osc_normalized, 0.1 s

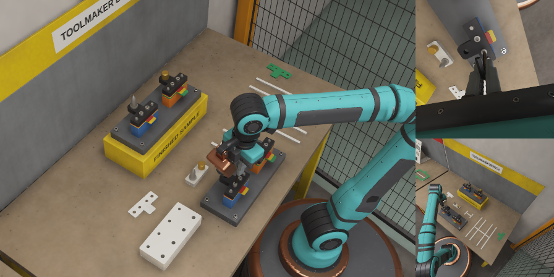R 353 196 175, 0 1 -100, -92 39 0, 6. Camera 147 1043 1292, 22 -62 -76, -91 -41 7

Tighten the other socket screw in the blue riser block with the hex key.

[-0.002, -0.004, 0.004, 0.002, -0.001, 0.314, 1.00]
